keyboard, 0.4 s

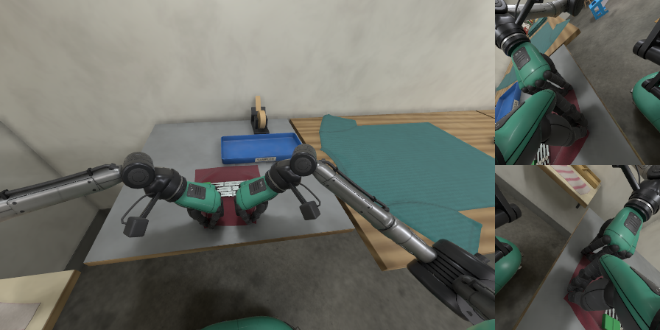R 17 415 225, -1 100 1, -99 0 -12, 0, tips 15 38 126, 24 50 125, 7 49 126, -10 40 64, -22 40 58. L -89 416 211, 0 100 0, -99 0 -11, 0, tips 15 -38 126, 24 -49 125, 5 -48 126, -10 -40 63, -21 -39 57. Base. Camera 431, 2 69 72, 100 -3 0

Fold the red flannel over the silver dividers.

R> a1 r9 w7 k2 thumb 0 2 -1 middle 0 -1 -1 ring 0 0 -3 little 0 0 -2 L> r9 w6 k2 ring 0 0 -4 little 0 0 -2
